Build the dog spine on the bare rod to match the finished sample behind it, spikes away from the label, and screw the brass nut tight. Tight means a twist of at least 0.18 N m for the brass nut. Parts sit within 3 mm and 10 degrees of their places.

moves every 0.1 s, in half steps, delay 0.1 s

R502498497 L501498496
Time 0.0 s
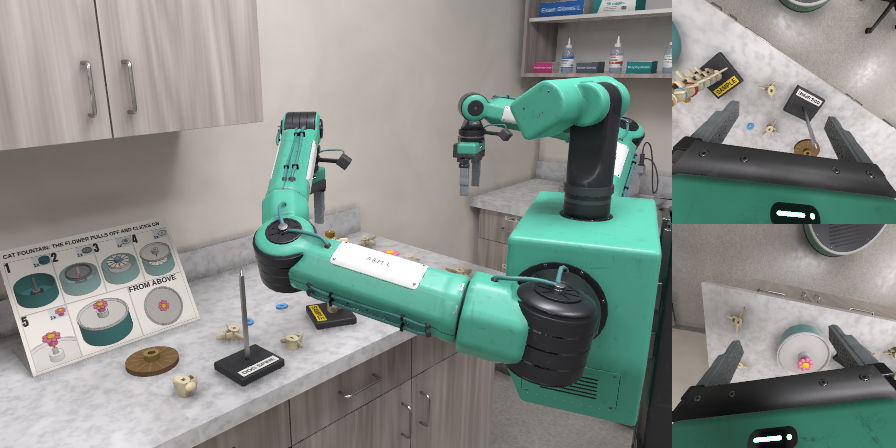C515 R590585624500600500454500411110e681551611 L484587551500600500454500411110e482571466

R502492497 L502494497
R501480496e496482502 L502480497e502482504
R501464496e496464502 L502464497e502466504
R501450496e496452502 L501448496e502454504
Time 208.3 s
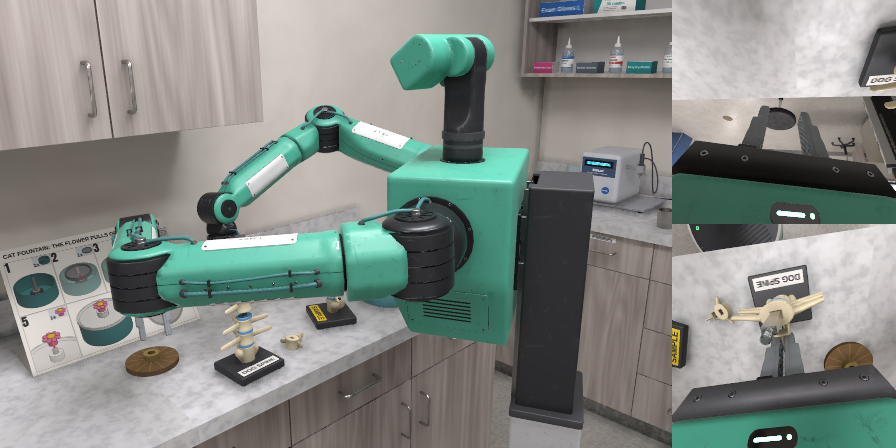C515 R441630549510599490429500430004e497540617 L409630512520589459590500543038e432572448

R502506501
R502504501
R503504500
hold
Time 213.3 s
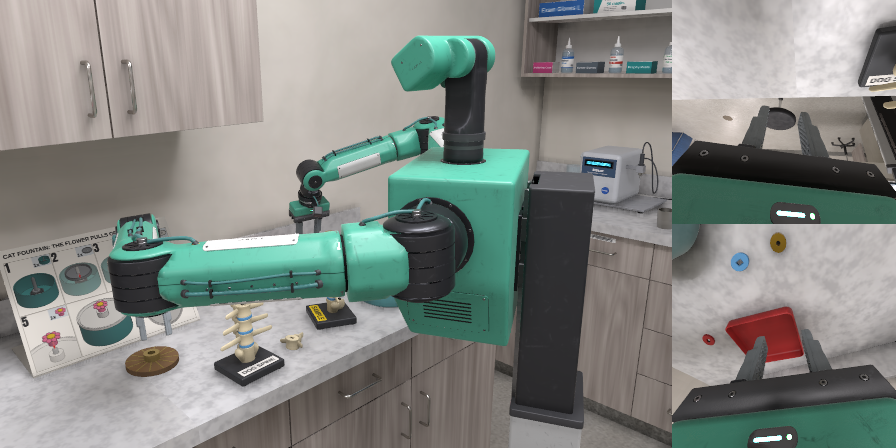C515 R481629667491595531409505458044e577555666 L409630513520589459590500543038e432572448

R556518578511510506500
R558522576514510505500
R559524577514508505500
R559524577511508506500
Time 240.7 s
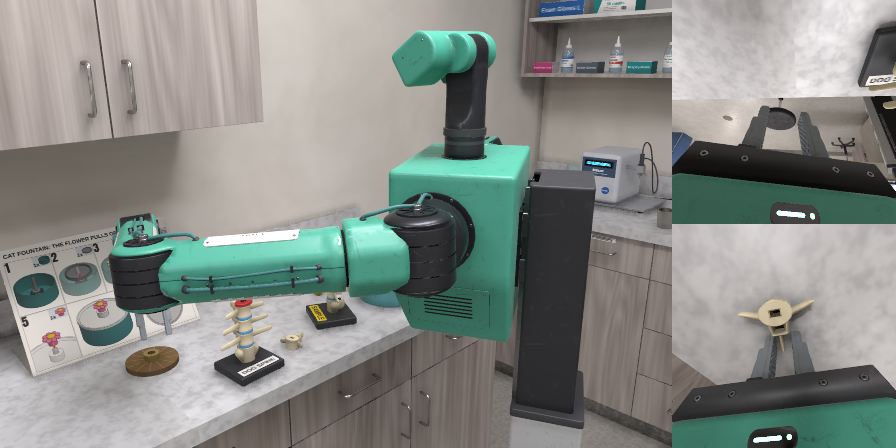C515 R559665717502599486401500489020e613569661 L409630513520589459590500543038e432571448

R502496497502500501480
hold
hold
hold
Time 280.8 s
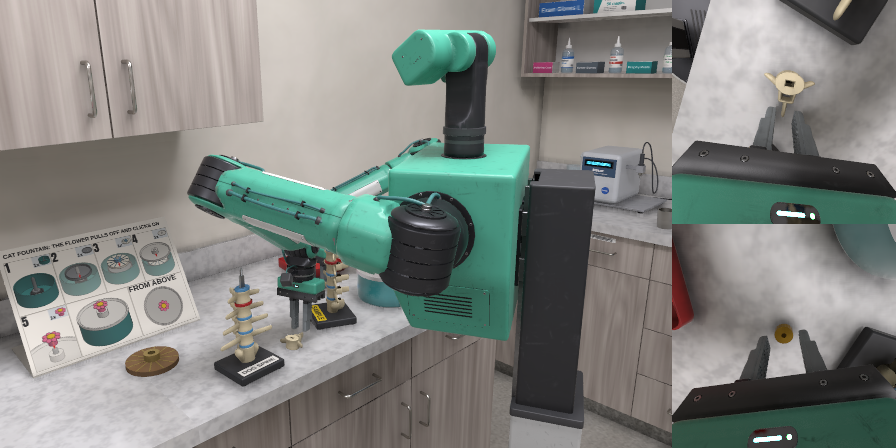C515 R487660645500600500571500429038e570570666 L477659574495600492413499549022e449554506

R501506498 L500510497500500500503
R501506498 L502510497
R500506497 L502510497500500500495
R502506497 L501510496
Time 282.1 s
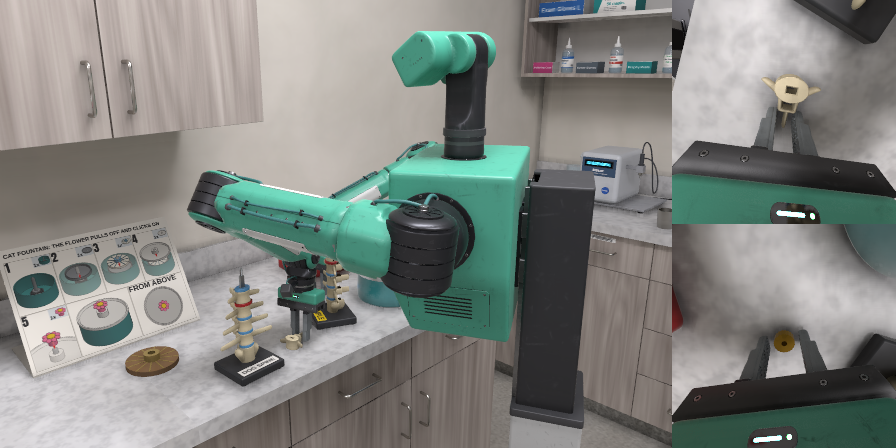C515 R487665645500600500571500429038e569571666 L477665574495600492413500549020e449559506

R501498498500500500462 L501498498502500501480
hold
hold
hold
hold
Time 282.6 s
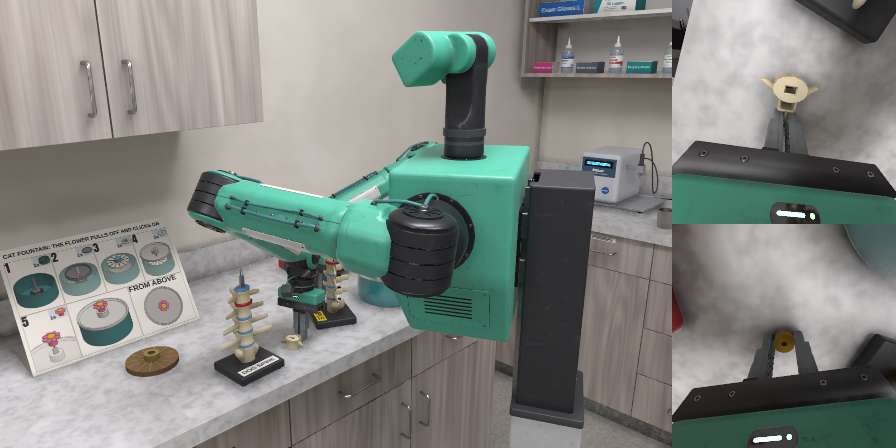C515 R487665645500600500571500429025e569571666 L477665574495600493413499549004e449559506

hold
R502488497 L502486497
R502478497 L502472497500500497500
R501466498 L502456497
R500460500 L502446497e499468492
R498456499 L500440497
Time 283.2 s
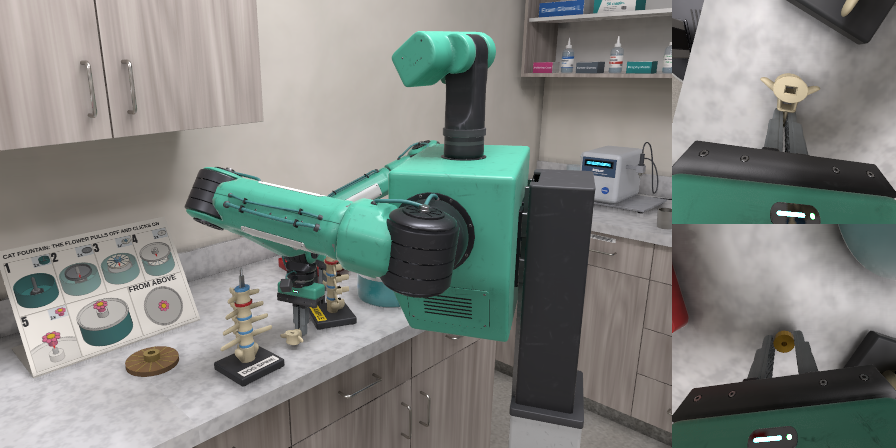C515 R487660645500600500571500429025e571570666 L477659574496600493413500550004e448554504

R500456497 L497438498
R500456497 L496440499
R495454496e497482500 L494440501500498500500
R492456497 L496440499500488500500
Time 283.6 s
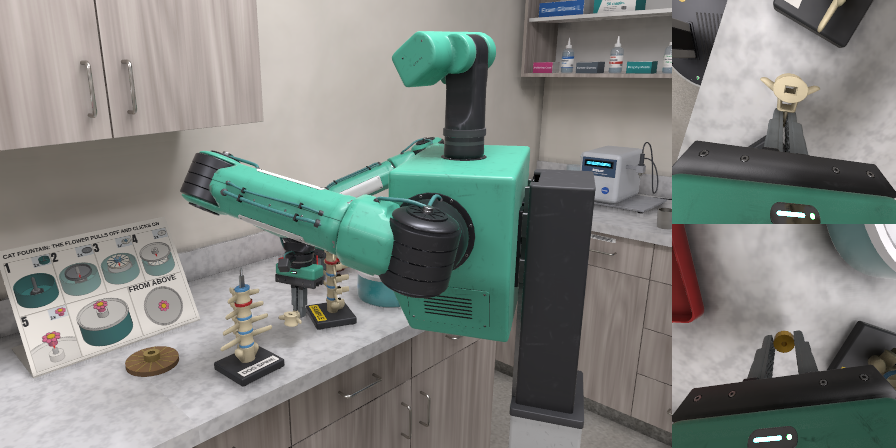C515 R486651645500600500571500429025e573567666 L477647574496600493413500549004e448547501

R491458496 L492440497499478502500
R490458493 L492442497500470500500e504468488
R487456490 L491440498500468500500
R487456490e484486498 L491438496500468500500
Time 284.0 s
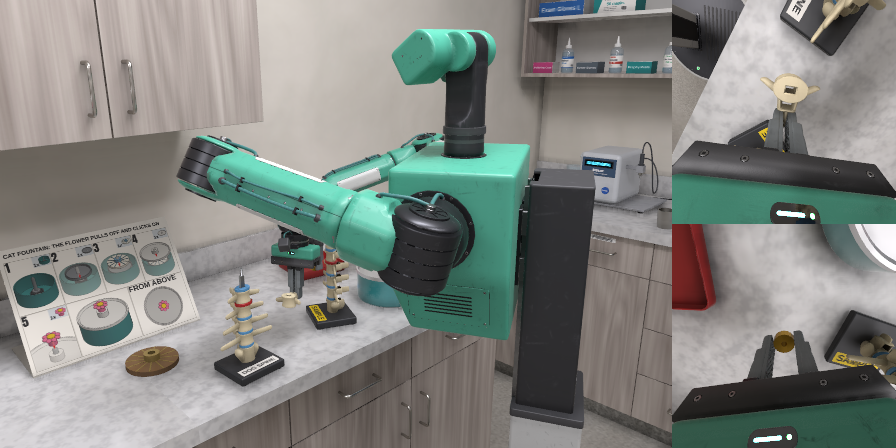C515 R484643644500600500570500429025e572565666 L475634575497600492406500534004e448539498

R488456489 L488438496500466500500
R486458485 L483442492500466500500
R486460482 L481446488500466500500
R486462479 L478446486500466500500
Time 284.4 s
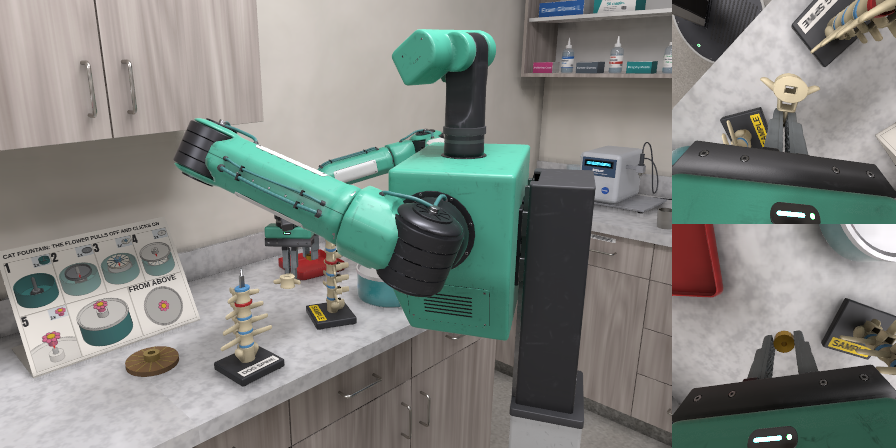C515 R481634642500600500571500429025e569562666 L472622574499600491401500510004e448532494

R487464475 L478448483500466500500e503470477
R486466472 L473448479500468500500
R486468472 L468452476500468500500
R486470469e474484495 L465458473500466500500
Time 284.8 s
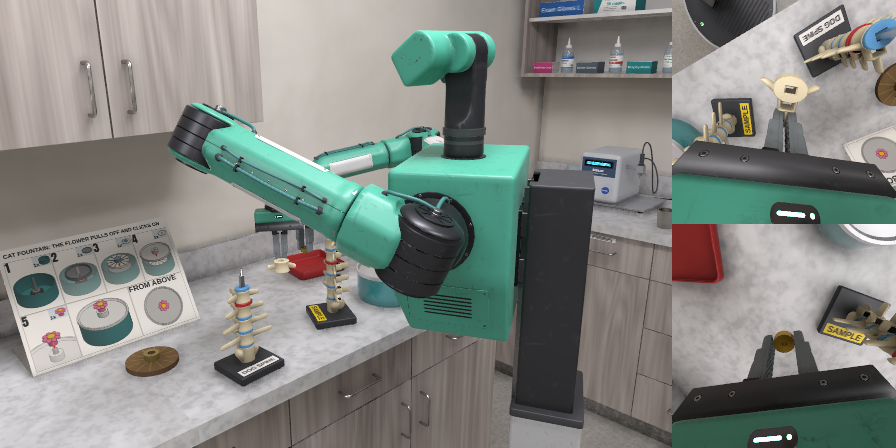C515 R478627638500600500571500429025e565560666 L466611571501600492401500486004e448526487

R484470468 L462464471498466499500
R481472468 L460470467498466499500
R481474468 L462476464500466500500
R483478467 L462478461499468502500e496484462
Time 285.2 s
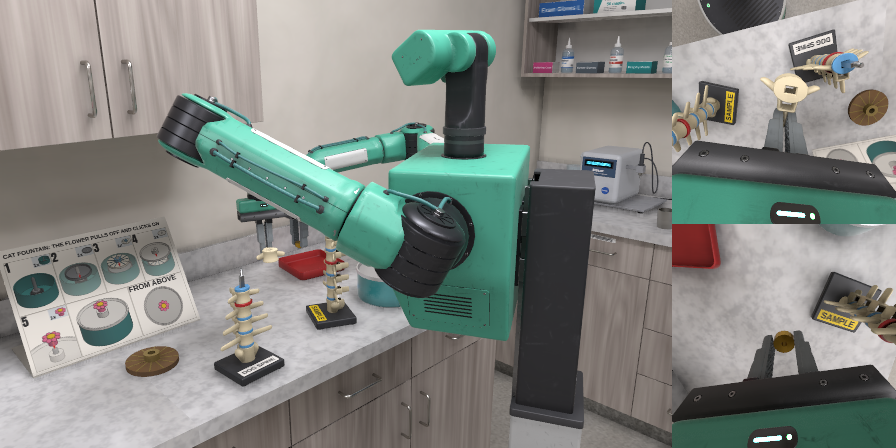C515 R474622632500600500571500429025e560557664 L458605565504600492408501461004e446522479

R483480462 L460482460499468502500
R485482461 L459486461500466500500
R482482461 L459490461500466500500
R482486464 L461496463500474500500e494498468
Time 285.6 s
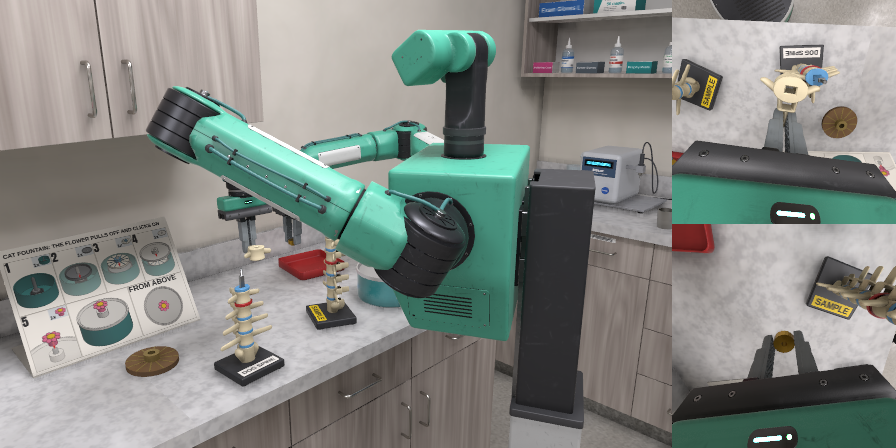C515 R470618624500600500571500429025e554555663 L449602557506600493420500440004e445520470

R484488465 L465500463500482500500
R489492472 L474502468500490500500
R494494478 L484502475
R497496488e486492495 L492502487
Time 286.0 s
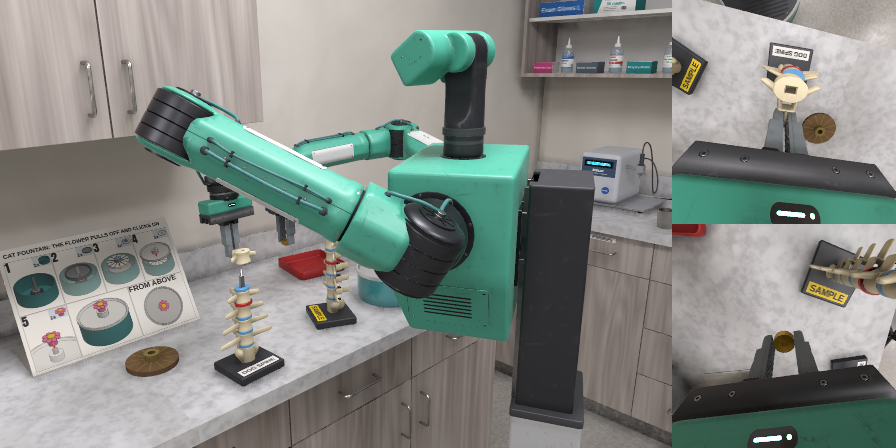C515 R467616618500600500570500429025e549555661 L442602551507600493427500431004e444520464

hold
hold
hold
L502502497
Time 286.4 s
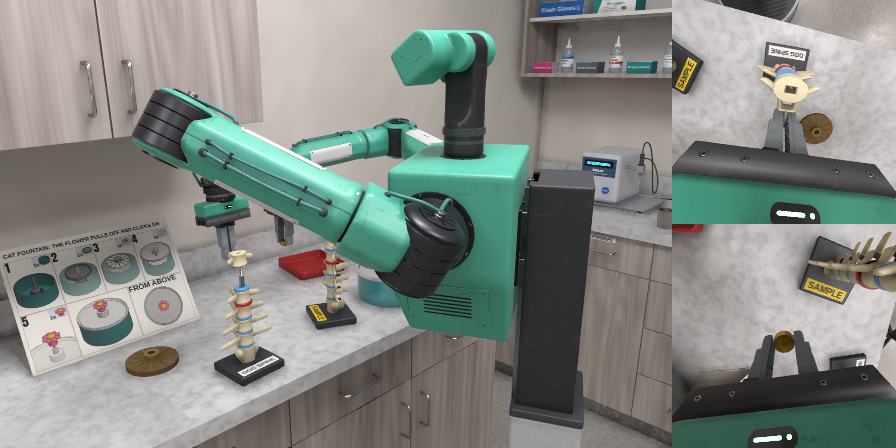C515 R466616617500600500570500429025e549553661 L441602550507600493427500431004e444520464

L505508496
L505510496
L502508497
hold
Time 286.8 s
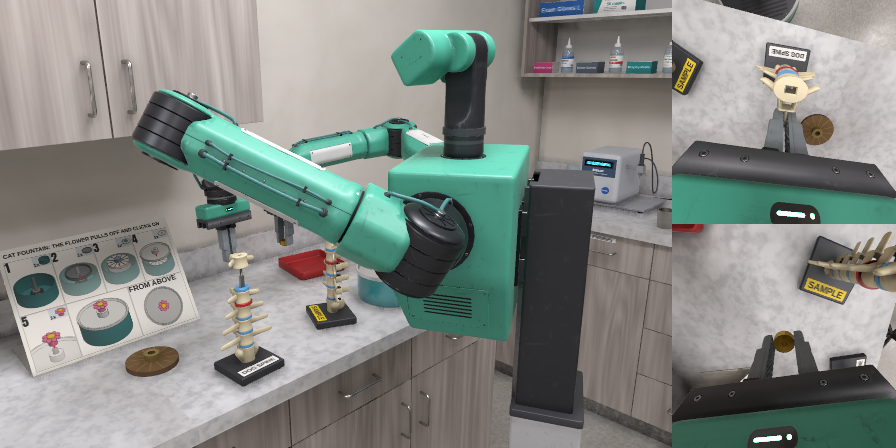C515 R466616617500600500571500429025e549553661 L442604550507600493427500431004e443521464

hold
L502498497
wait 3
L501500496
L501502496
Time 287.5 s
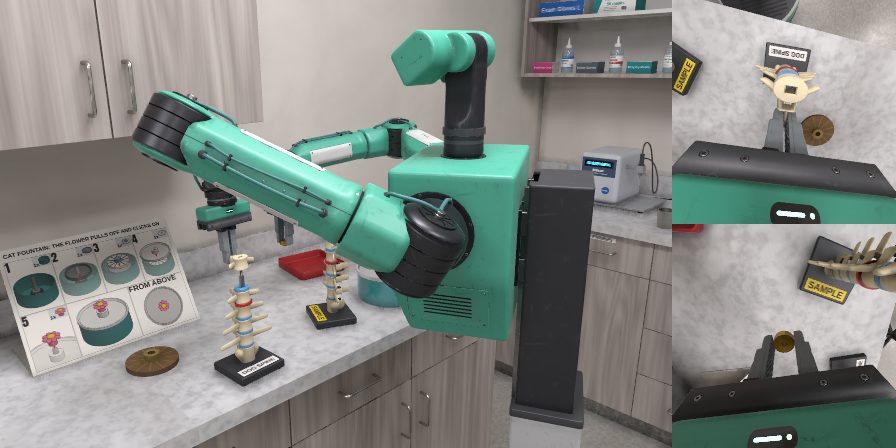C515 R466616617500600500571500429025e549553661 L442605550507600493427500431004e443521464

hold
L502502497
L502502497
L502506497
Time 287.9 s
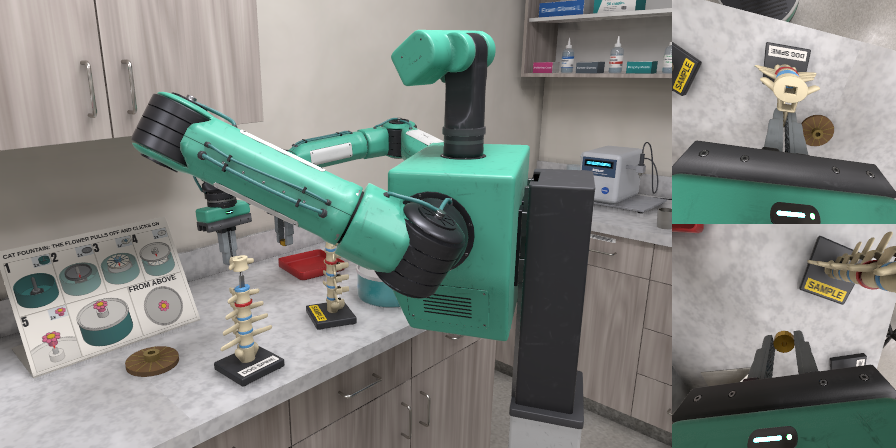C515 R466616617500600500571500429025e549553661 L442605550507600493427500431004e443522464

L502508497
L502508497
L501506496
L501506496
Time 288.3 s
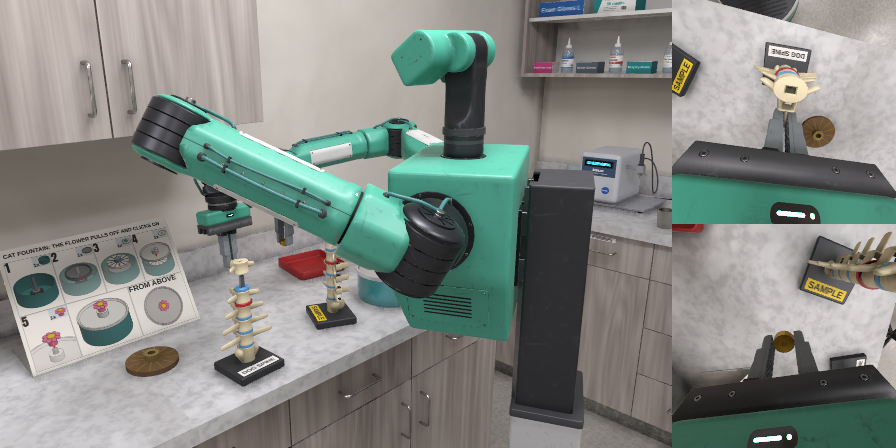C515 R466616617500600500571500429025e549553661 L442607550507600493427500431004e443523465

L502504497
L501502498
L501502498
hold
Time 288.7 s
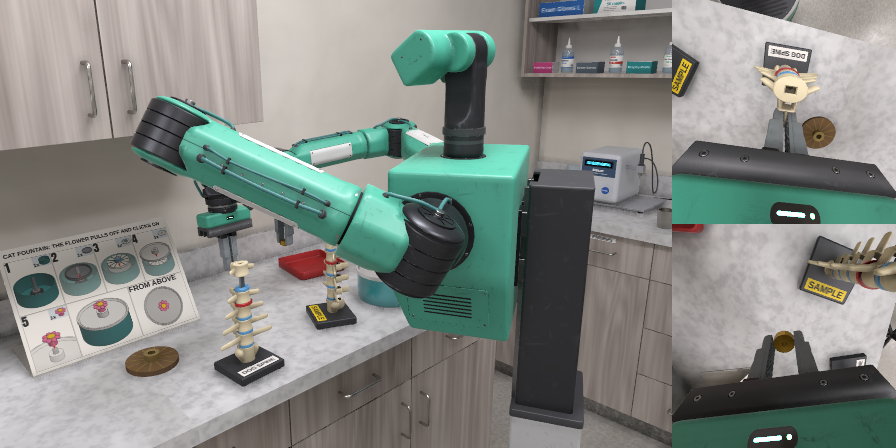C515 R466616617500600500571500429025e549553661 L442608550507600493427500431004e442523465

L502502497
hold
L501500496
L501500496
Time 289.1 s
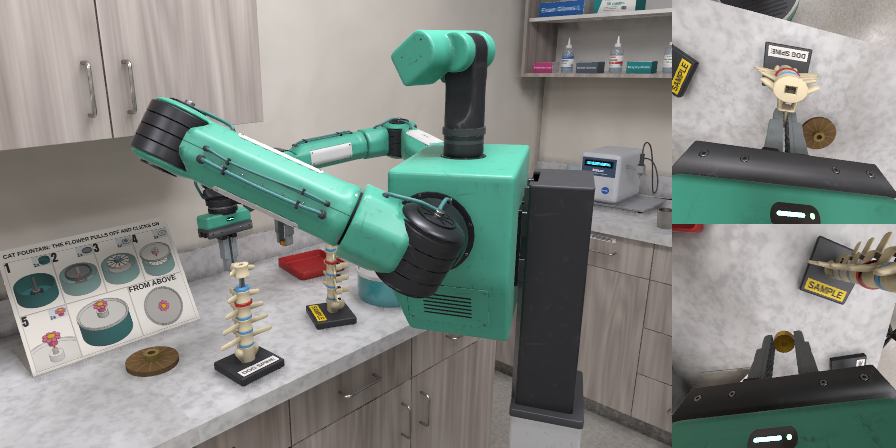C515 R466616617500600500571500429025e549553661 L442609550507600493427500431004e442524465

L501502496
L502504497
L501504498
L501506498
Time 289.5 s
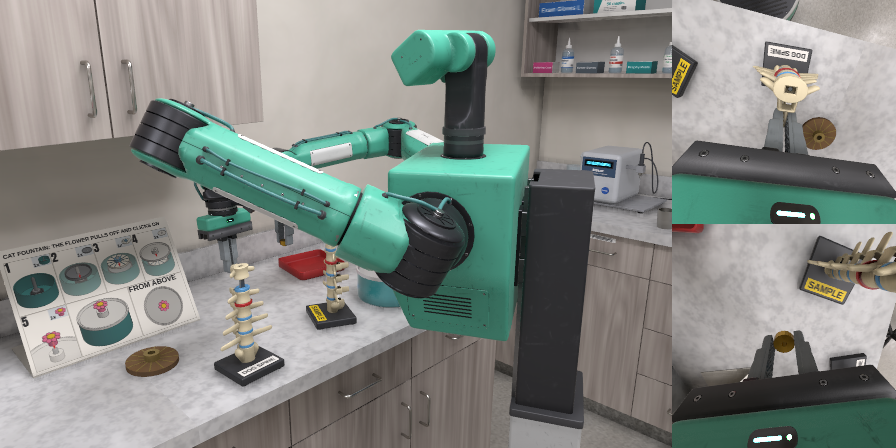C515 R466616617500600500571500429025e549553661 L442610550507600493427500431004e442524465

L502508497
L502510497
L502510497
L502510497
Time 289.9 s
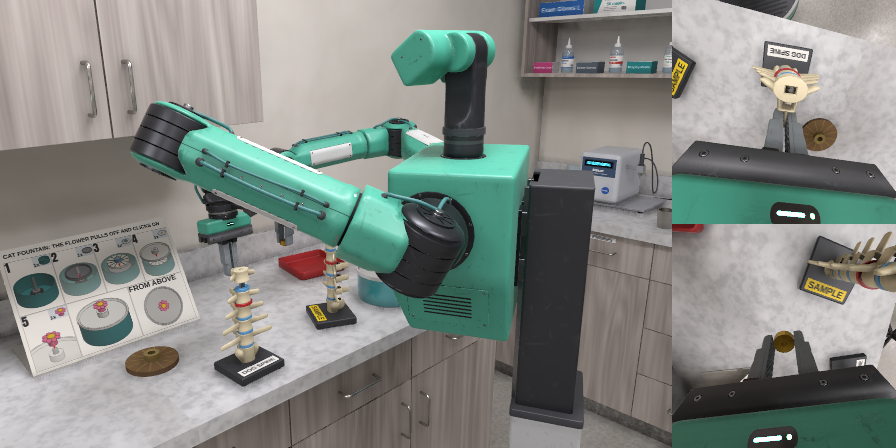C515 R466616617500600500571500429025e549553661 L442612550507600493427500431004e441525465

L502510497
L501508498
L501504498
L501502498
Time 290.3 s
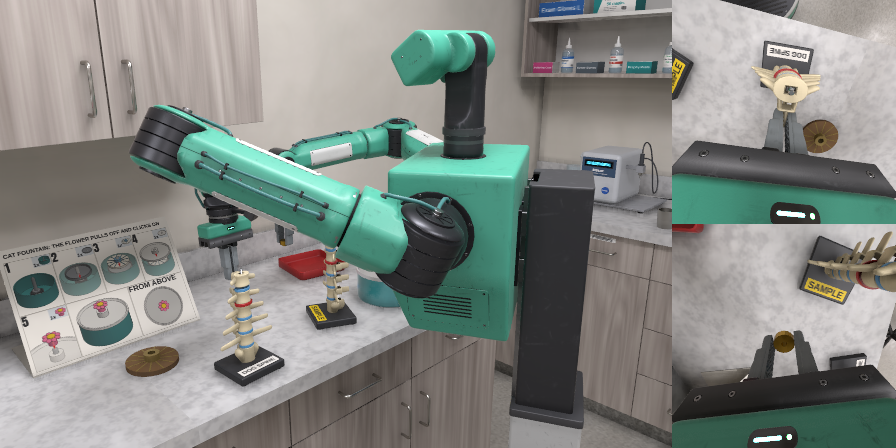C515 R466616617500600500571500429025e549553661 L442614550507600493427500431004e441526466

L502502497
L502502497
hold
L501500498
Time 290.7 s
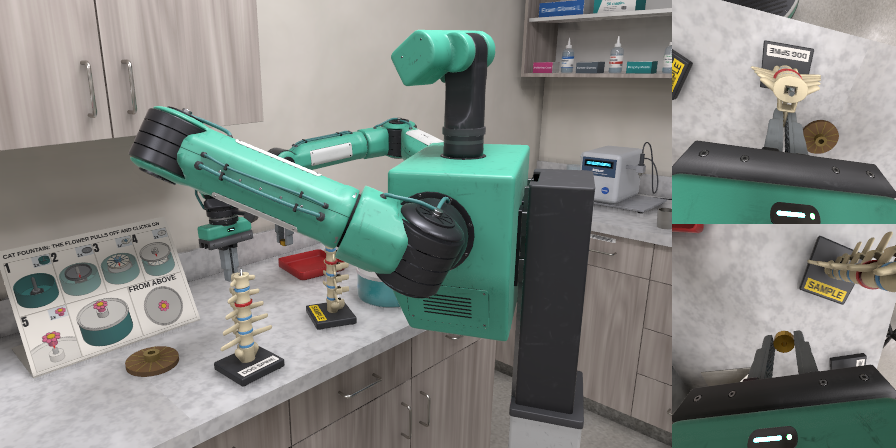C515 R466616617500600500571500429025e549553661 L442615550507600493427500431004e441527466

L501500498
L502502497
hold
hold
R502498497 L501502496
